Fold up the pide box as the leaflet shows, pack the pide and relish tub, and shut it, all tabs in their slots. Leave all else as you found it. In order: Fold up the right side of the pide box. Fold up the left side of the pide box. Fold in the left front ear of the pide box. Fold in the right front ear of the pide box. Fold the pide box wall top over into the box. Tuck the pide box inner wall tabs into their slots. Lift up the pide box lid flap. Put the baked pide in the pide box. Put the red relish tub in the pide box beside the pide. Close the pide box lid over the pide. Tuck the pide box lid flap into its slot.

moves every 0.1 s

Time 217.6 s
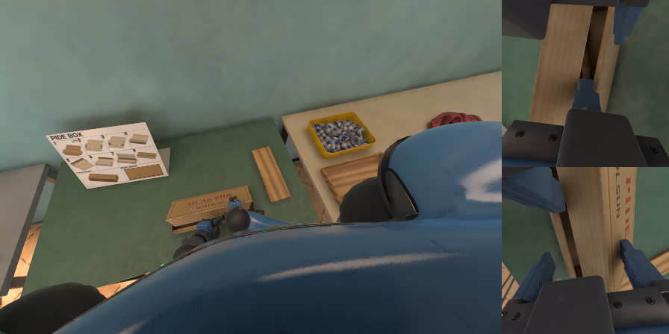C562 R486685297489593536476462589094e568649258 L469690289530569566521563425000e439632173

hold
L500496504
hold
hold
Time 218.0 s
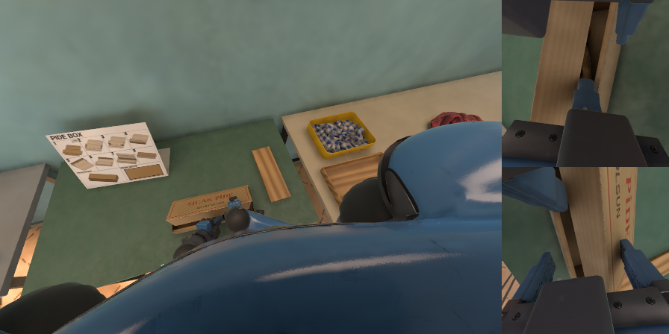C562 R486685297489593536476463589094e568649258 L469690289530569566521563425000e439632173

R502504499497501498500 L501496502
R503502500498503498500 L502497500
R502501500 L502497496
R501501500 L503498492
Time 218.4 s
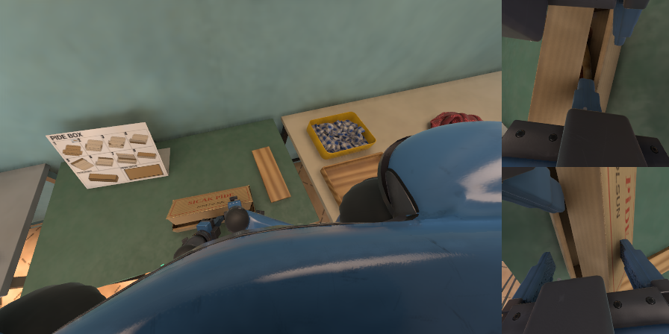C562 R486685297491593536478463590094e568649258 L469690288530568567521564426000e437631173

L503497488
R500501501 L504496484
L504491482
L503485483
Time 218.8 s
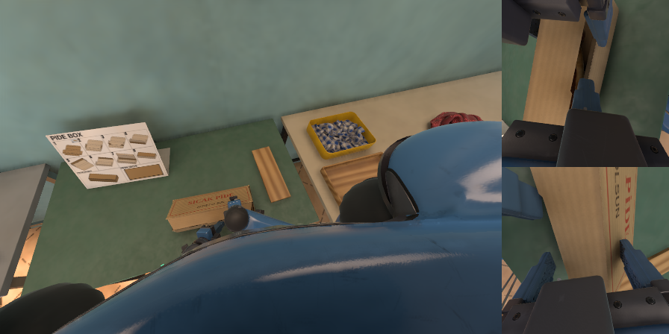C562 R486685297491593535477464590094e567649258 L471687282530568567521564426000e424626171

L501480491
L499479499
L498483506
L498489509
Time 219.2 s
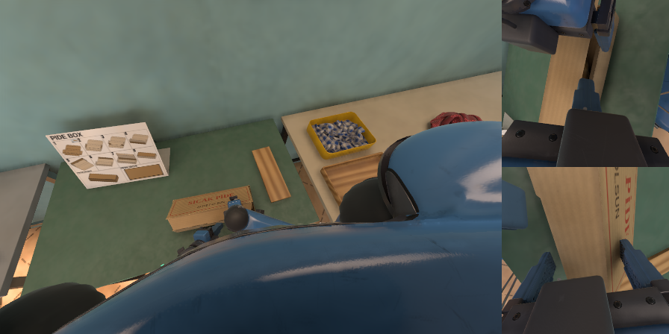C562 R486685297491593535478464591094e567649258 L471679280530568567521564426000e422624169

L498495510
L498498509
L499500505
L500500502
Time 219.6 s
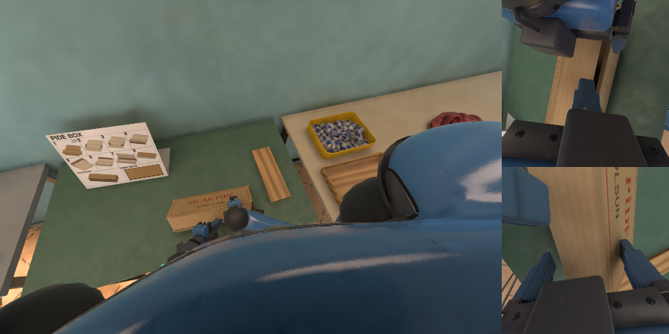C562 R486685297491593535477464591093e567649258 L470677284530568567521564426000e430626168

hold
hold
R500501500500501500500 L499503505
R500501499500502500500 L498506510
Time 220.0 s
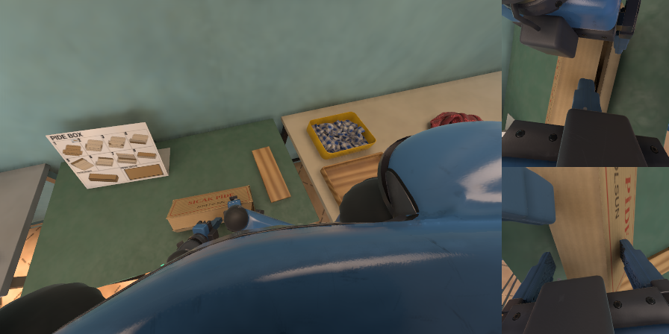C562 R486685297492593535478464591094e567649258 L469678286530568567521564426000e432627169

R500502499 L498507509
R500503499499501500500 L499508505
R501504499 L499508504
R500504499 L498508504
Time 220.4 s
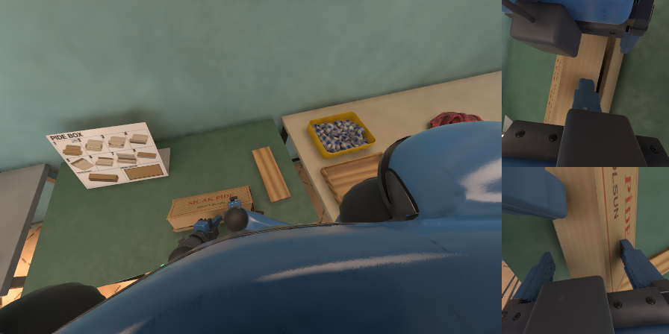C562 R486686297492593535480464591094e567649259 L469682288530568567521564426000e437629171

R500504498 L498508505
R500503498 L499507506
R500503499 L500506506
R500503499 L500505505
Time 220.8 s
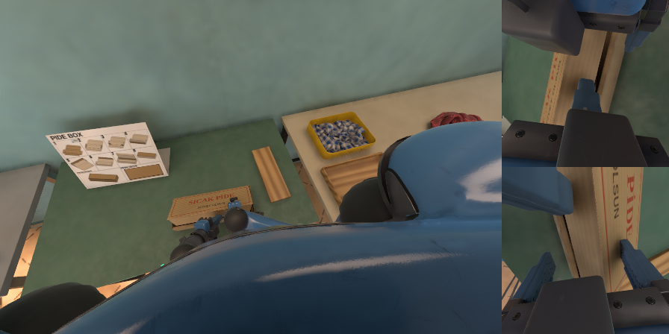C562 R486687296492593535480464591094e567649259 L468685289530568567521564426000e439631172

L500503504
hold
R500501499
hold
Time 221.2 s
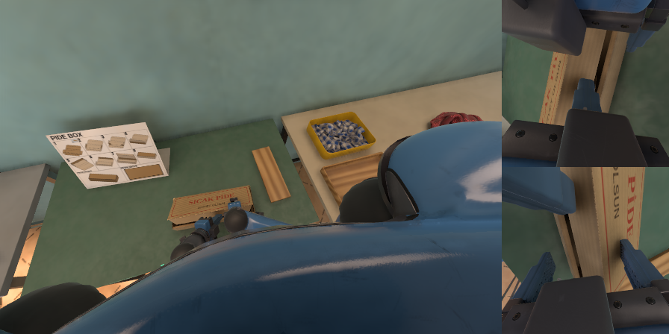C562 R486688296492593535480464591094e567649259 L468685290530568567521564426000e439631173

hold
R500501499 L500501503
R500502498499501500500 L500503504
R500503498 L501504503
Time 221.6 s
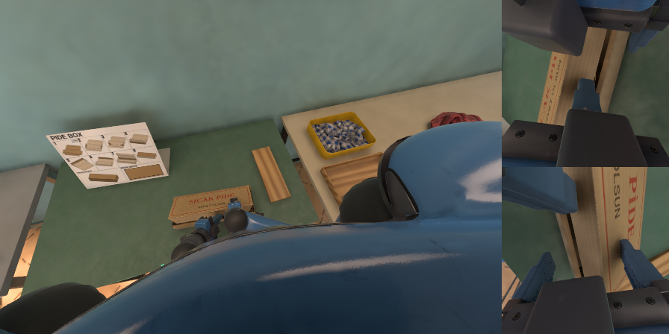C562 R486688296492593535481464591094e567649259 L468686290530568567521564426000e440632173

R500504498 L501504502
R500504498 L501504501
R500504498 L501504501
R500505498 L500504500
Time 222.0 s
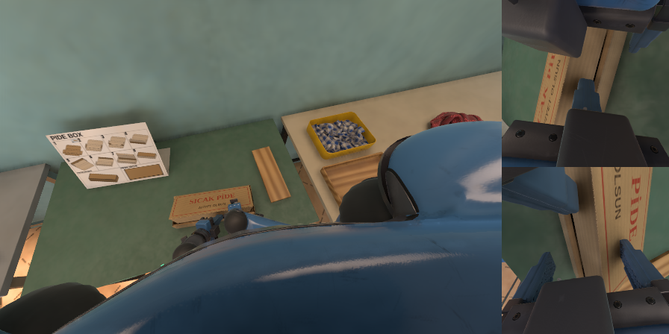C562 R486689295492593535481464591094e568649259 L468689290530568567521564426000e439632173

R500505498 L500504500
R500505498 L501504499
R501505498 L501503499
L500502500
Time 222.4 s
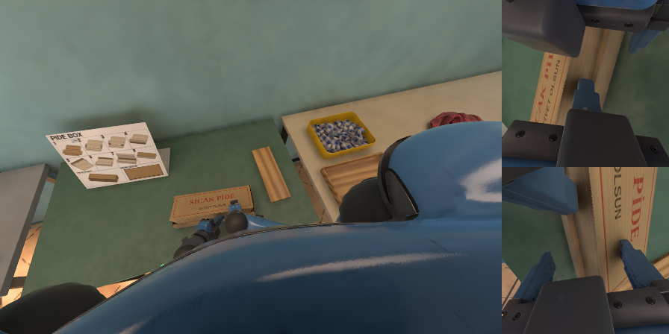C562 R486691294492593535481464591094e568649259 L469690289530568567521564426000e439632173

hold
hold
R499502500499502499500 L501497496
R498503500499504499500 L502495492
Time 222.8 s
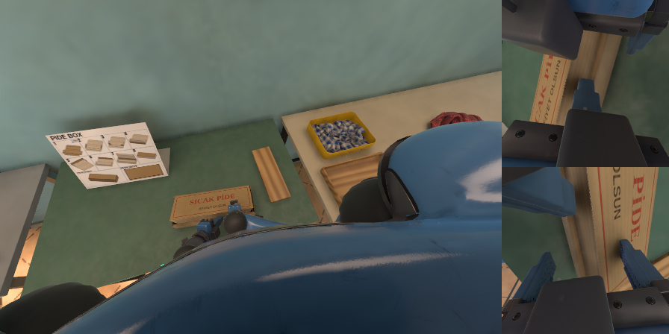C562 R486691294493593535483464592093e568649259 L469689288530568567521564426000e438631173

R498504499 L502494491
R499506498 L501494491
R500507498498500500500 L501495493
R500507499 L502497496
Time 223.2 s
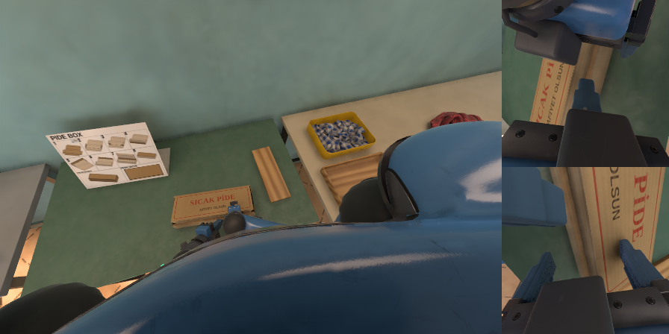C562 R486694294494594534484465592093e567649259 L470687285530568567521564426000e433628170

R500508499498500500500
R499508500
R499507500498500500500
R499506500
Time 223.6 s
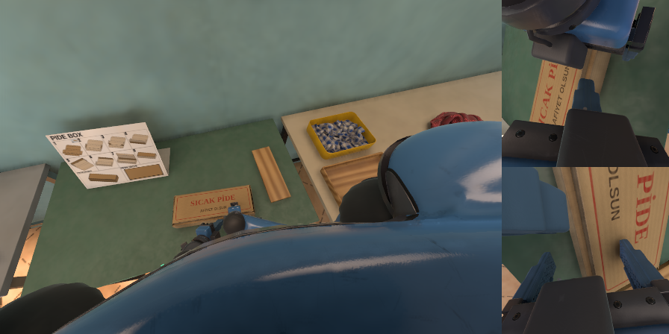C562 R486697293494594533484467593093e567649259 L470687285530568567521564426000e431628170

R500505500
R500505500
R500505500
hold
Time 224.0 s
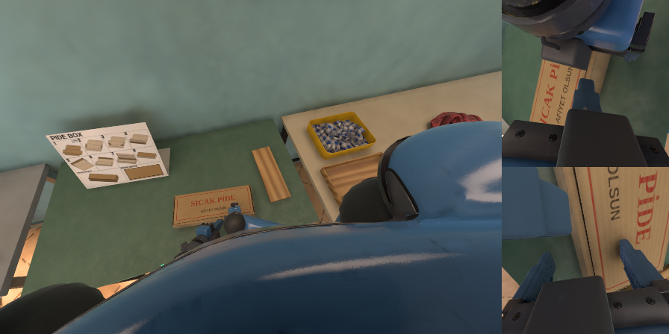C562 R486698293494594533484467593093e567649259 L470687285530568567521564426000e431628170

R500503500
hold
R500503500
hold
hold
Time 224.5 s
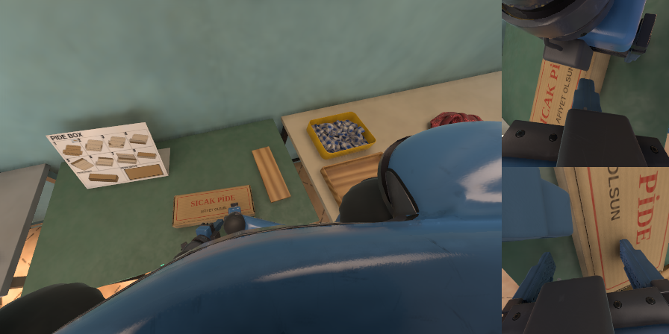C562 R486699293494594533484466593093e567649259 L470687285530568567521564426000e431628171

R500499500
R500496500
R500491501
R500486500
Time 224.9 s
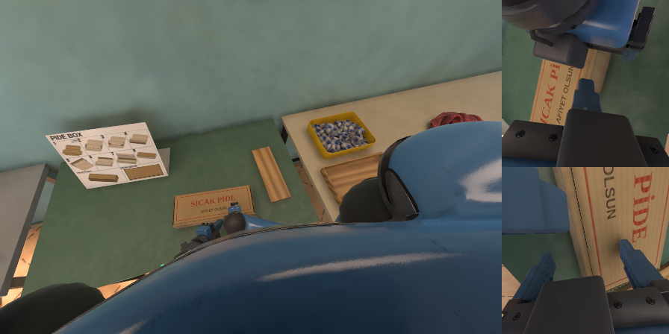C562 R486696293494595532484467593093e567649259 L470687285530568567521564426000e431628170

R501481500
R501478501
R501485501
hold
